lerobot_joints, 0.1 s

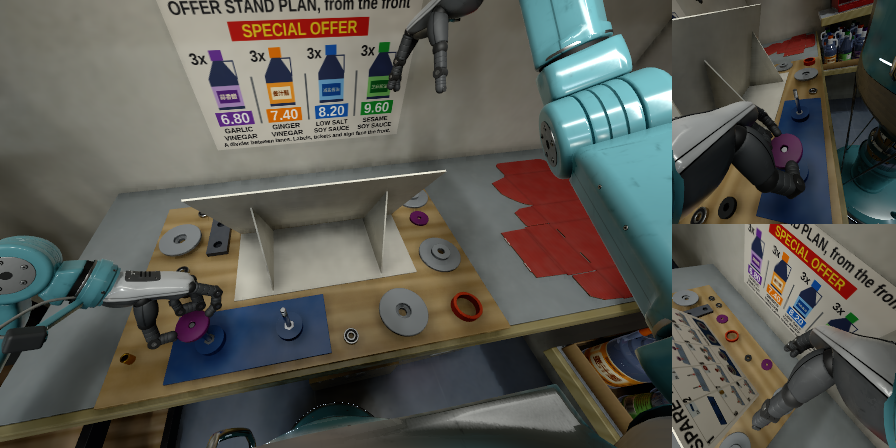R joints 94 23 -32 55 63 -111 9, 579 -232 361, -33 15 -93, 90 34 -26, 96, tips 15 -12 123, 21 106 124, 4 106 125. L joints 14 43 -5 127 86 -94 -8, 305 198 103, -38 -17 -91, -51 86 5, 29, tips 17 -17 108, 16 -77 107, 6 -45 63. Torso joints 352. Base. Camera 130 -13 526, 65 -11 -75, -16 -99 0
{"right_j1.pos": 94.2, "right_j2.pos": 23.1, "right_j3.pos": -32.5, "right_j4.pos": 55.5, "right_j5.pos": 62.9, "right_j6.pos": -110.8, "right_j7.pos": 9.1, "right_grip.pos": 100, "right_thumb_x.pos": 15.0, "right_thumb_y.pos": -12.0, "right_thumb_z.pos": 123.1, "right_index_x.pos": 21.2, "right_index_y.pos": 105.6, "right_index_z.pos": 124.2, "right_middle_x.pos": 4.1, "right_middle_y.pos": 106.2, "right_middle_z.pos": 125.3, "left_j1.pos": 13.7, "left_j2.pos": 42.7, "left_j3.pos": -5.3, "left_j4.pos": 127.0, "left_j5.pos": 85.5, "left_j6.pos": -94.4, "left_j7.pos": -7.5, "left_grip.pos": 30, "left_thumb_x.pos": 16.9, "left_thumb_y.pos": -17.1, "left_thumb_z.pos": 107.6, "left_index_x.pos": 16.1, "left_index_y.pos": -76.6, "left_index_z.pos": 107.4, "left_middle_x.pos": 6.0, "left_middle_y.pos": -44.6, "left_middle_z.pos": 62.7, "t1.pos": 352.3, "forward.pos": 0.0, "left.pos": 0.0, "turn_left.pos": 0.0}

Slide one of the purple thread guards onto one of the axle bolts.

{"right_j1.pos": 94.2, "right_j2.pos": 23.1, "right_j3.pos": -32.5, "right_j4.pos": 55.5, "right_j5.pos": 62.9, "right_j6.pos": -110.9, "right_j7.pos": 9.1, "right_grip.pos": 100, "right_thumb_x.pos": 15.0, "right_thumb_y.pos": -11.9, "right_thumb_z.pos": 123.1, "right_index_x.pos": 21.2, "right_index_y.pos": 105.6, "right_index_z.pos": 124.3, "right_middle_x.pos": 4.0, "right_middle_y.pos": 106.1, "right_middle_z.pos": 125.3, "left_j1.pos": 13.0, "left_j2.pos": 42.5, "left_j3.pos": -5.5, "left_j4.pos": 126.7, "left_j5.pos": 84.9, "left_j6.pos": -93.9, "left_j7.pos": -8.3, "left_grip.pos": 14, "left_thumb_x.pos": 17.2, "left_thumb_y.pos": -27.4, "left_thumb_z.pos": 104.9, "left_index_x.pos": 17.4, "left_index_y.pos": -67.6, "left_index_z.pos": 105.2, "left_middle_x.pos": 6.0, "left_middle_y.pos": -44.2, "left_middle_z.pos": 62.9, "t1.pos": 352.3, "forward.pos": 0.0, "left.pos": 0.0, "turn_left.pos": 0.0}
